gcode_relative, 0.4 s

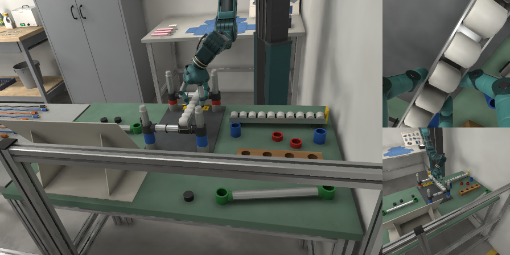R 347 409 122, 6 6 -100, -92 38 -3, 37, tips 0 -35 153, 20 12 150, -19 11 151. Base. Camera 482 1404 664, -8 -84 -54, -98 17 -11

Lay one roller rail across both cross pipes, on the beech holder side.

G91 G1 X0.1 Y0.1 Z-1.5 A0.0 B0.0 C0.0 S37.7
M100 (thumb) 0.0 -24.2 8.8
M100 (index) 2.0 14.0 3.0
M100 (middle) -8.0 16.0 5.9
